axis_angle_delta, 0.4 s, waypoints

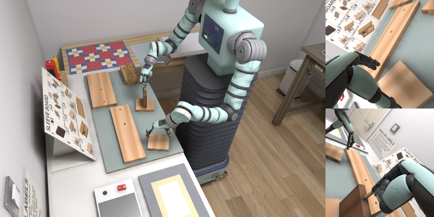R 427 9 1018, 20 28 -94, 74 59 33, 0, tips 18 37 68, 14 40 105, 5 36 63. L 449 282 942, 0 0 -100, -92 40 0, 81, tips 13 11 103, 18 -89 104, 4 -89 106. Base. Camera 746 980 1867, -29 -65 -70, -93 36 5

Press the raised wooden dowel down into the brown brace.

right position: 0.0 0.0 -0.4; thumb: 0.1 0.0 0.0; index: 0.0 -0.1 0.0; middle: 0.0 0.0 0.0
left position: 0.0 0.0 0.0; thumb: 0.0 0.0 0.0; index: 0.0 0.0 0.0; middle: 0.0 0.0 0.0
base: 0.0 0.0 0.0
